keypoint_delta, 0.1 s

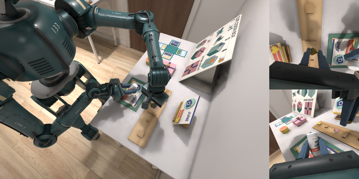R -18 560 364, 85 42 31, 34 0 -94, 28. L 77 546 265, 0 100 0, -71 0 71, 25. Base. Camera 634, -1 84 54, 100 2 0

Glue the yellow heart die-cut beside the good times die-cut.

R500505500502500496498500504 L500500500503500497497500503 B500500500
